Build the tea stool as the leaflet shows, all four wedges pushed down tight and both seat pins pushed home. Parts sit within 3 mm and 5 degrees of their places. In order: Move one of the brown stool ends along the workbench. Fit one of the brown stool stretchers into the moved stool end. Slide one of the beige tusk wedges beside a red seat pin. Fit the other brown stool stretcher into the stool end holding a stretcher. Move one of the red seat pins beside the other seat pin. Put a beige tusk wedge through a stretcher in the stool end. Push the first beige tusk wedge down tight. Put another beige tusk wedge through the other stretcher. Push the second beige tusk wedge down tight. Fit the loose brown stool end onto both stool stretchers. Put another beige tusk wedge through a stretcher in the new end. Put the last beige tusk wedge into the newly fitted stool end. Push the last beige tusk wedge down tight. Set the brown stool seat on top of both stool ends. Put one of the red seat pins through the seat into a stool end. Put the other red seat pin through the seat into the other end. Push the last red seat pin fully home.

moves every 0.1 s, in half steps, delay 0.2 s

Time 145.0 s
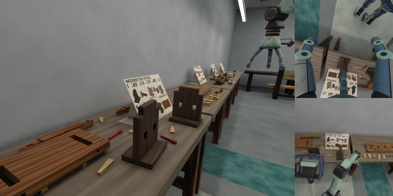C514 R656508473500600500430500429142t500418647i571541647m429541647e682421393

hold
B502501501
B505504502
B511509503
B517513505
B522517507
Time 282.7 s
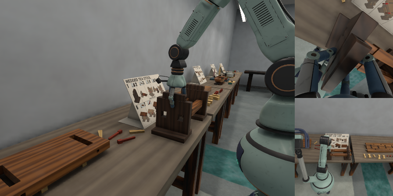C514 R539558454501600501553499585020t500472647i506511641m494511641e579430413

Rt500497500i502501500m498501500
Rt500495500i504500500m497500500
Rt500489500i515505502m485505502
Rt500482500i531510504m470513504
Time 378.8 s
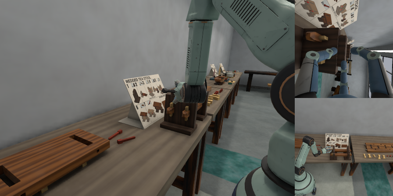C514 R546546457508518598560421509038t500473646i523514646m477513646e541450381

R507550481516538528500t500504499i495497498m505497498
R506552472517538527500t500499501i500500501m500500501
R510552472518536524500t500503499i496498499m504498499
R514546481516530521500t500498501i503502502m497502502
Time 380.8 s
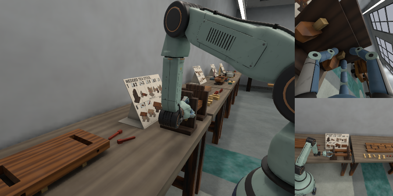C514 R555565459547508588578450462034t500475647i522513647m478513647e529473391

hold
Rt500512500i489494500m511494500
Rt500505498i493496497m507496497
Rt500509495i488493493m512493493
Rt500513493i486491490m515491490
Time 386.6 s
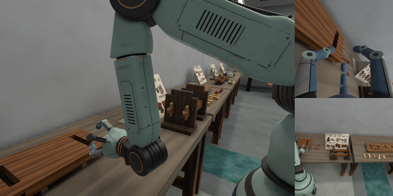C514 R459574381431521569553450568055t500464646i531518647m469518646e494474342

R454540432498474501500
R470550450498482501500
R489556476
R498552494
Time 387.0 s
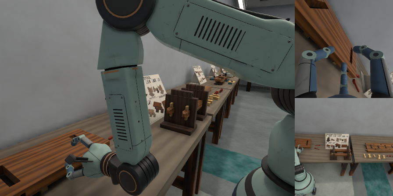C514 R447582365419522554539451578055t500464646i531518647m469518646e490482336

R500542500500498500500
R501528502
hold
R500502500
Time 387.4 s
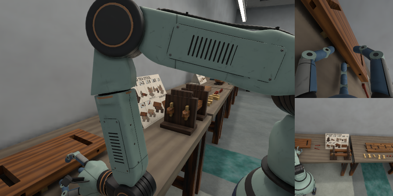C514 R446592363417522552537451579055t500464646i531518647m469518646e487492336

hold
hold
R493498504
R487498509
R482498512
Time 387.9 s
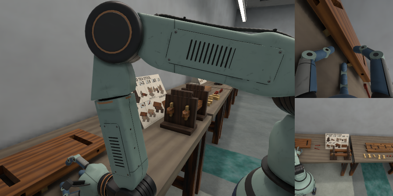C514 R446593363417522552537451579055t500464646i531518647m469518646e487492336

R480498513
R478500514
R476500515
R475500516
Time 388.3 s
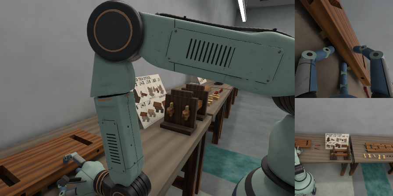C514 R442592366417522552537451579055t500464646i531518647m469518646e488491338

R475502516
R474502519
R474500519
R473500517
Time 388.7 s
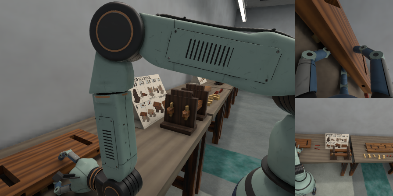C514 R436593369417522552537451579055t500464646i531518647m469518646e488492341

R472500516
R472500516
R473500517
R471498518
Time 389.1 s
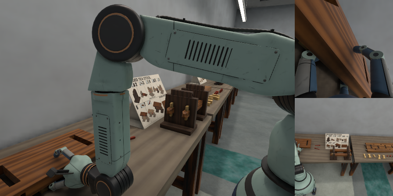C514 R430593373417522552537451579055t500464646i531518647m469518646e489492343

R460496523498498501500t500500501
R453496526m498501501
R462498522m498502501
R470496520
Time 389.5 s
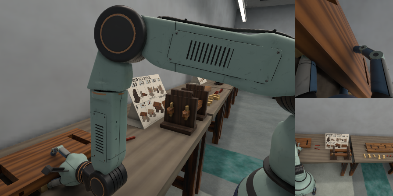C514 R425593376418522552537451579054t500464647i531518647m470516646e489493344

R471496518
R469498522
R468500523
R469498522
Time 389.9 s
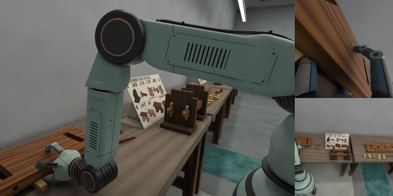C514 R419593380417522552537451579055t500464647i531518647m469517647e489494346

R468498521t500500499m498502500
R470498520
R473498517
R482498512m497502500
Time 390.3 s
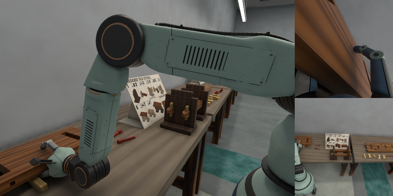C514 R413593384417522552537451579055t500464647i532518647m470518647e489496347

hold
hold
Rt500505500m504498500
Rt500511501m510495500
Rm511494500
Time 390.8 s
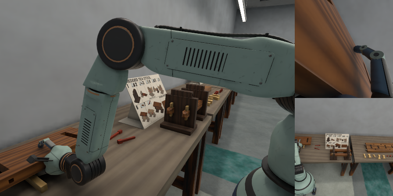C514 R410593385417522552537452579055t500465646i532518647m469517647e489496348

Rt500512500m511494500
Rt500504498i492496498m506497497
Rt500513493i477487491m517490490
Rt500520487i466480482m526485480
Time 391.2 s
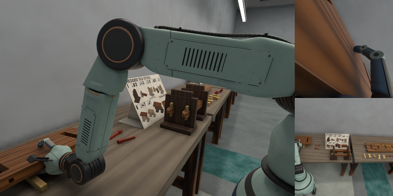C514 R410593386417521552537452579038t500478647i532518647m480511647e489496348

Rt500522486i463479478m527485479
Rt500519489i464479479m522491485
Rm517498491
Rm515500492
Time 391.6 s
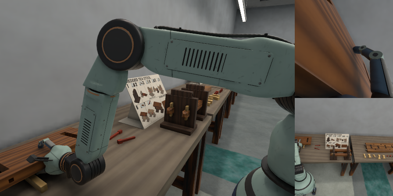C514 R410593386417521552537452579023t500484642i529517646m492496636e489497348

R500496500
R503488501500500500500
R506478501502500503500
R509466499503500508500
R511454495504502509500
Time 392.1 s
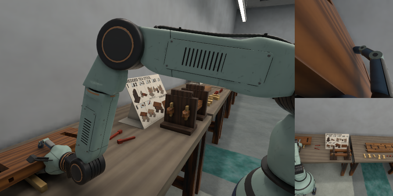C514 R410592386417521552537451579023t500484643i529517646m492495637e489496348

R512440492506502513500
R512438490508500516500i470477480
R512440490508500516500i473475481m517504492
R513446491508502516500t500518489i476472481
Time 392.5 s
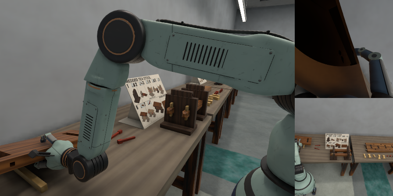C514 R412583385416514552540450577022t500484643i522520646m491493636e490490347

R512444492509500518500
R512444492508500516500i477472481
R516442492510500515500
R518442491510500515500i478471481m518506492
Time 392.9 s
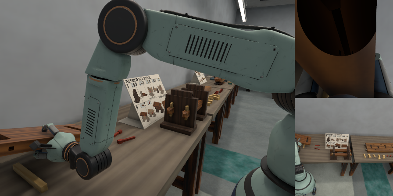C514 R415572383415502553545451574023t500483643i522520646m491492636e491486346

R517444489511500517500
R514446489511502517500i478470481m518507493
R510454493509502513500
R507464496507500510500i478469481
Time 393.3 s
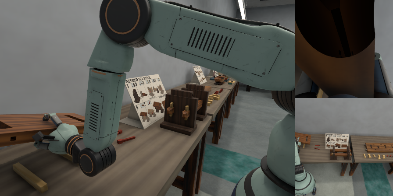C514 R418561381416489552550451571023t500483643i522519646m491492636e492482345

R504478500
Rt499519489i479468480m518508492
R502492499t500518490i471478480m516504493
hold
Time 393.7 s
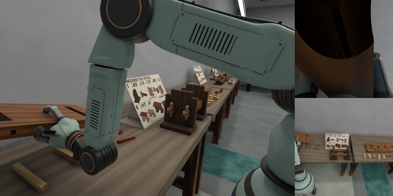C514 R419555380416484552553451569023t500483643i523518646m491491636e492481345

R506490501
R527484516
R551478531503500501500
R570474550
